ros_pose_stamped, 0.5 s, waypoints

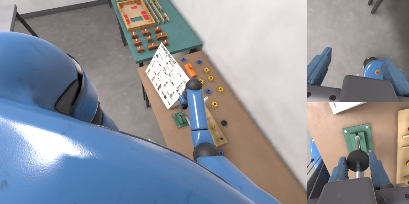R 501 51 972, 0 0 -100, 77 -64 0, 40. L 182 518 1055, 40 15 -91, 34 -94 0, 94. Base. Camera 84 33 1747, 39 23 -89, 51 -86 0
right_pose: {position: {x: 0.5010, y: 0.0509, z: 0.9723}, orientation: {x: 0.906, y: 0.423, z: -0.001, w: 0.002}}
right_gripper: {position: 0.0403}
left_pose: {position: {x: 0.1822, y: 0.5175, z: 1.0551}, orientation: {x: -0.961, y: -0.171, z: -0.213, w: 0.038}}
left_gripper: {position: 0.0940}
base: {forward: 0.0000, left: 0.0000, turn_left: 0.000}

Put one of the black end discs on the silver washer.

right_pose: {position: {x: 0.5004, y: 0.0505, z: 0.9599}, orientation: {x: 0.906, y: 0.422, z: 0.000, w: 0.002}}
right_gripper: {position: 0.0345}
left_pose: {position: {x: 0.1822, y: 0.5174, z: 1.0552}, orientation: {x: -0.961, y: -0.171, z: -0.213, w: 0.038}}
base: {forward: 0.0000, left: -0.0002, turn_left: 0.000}
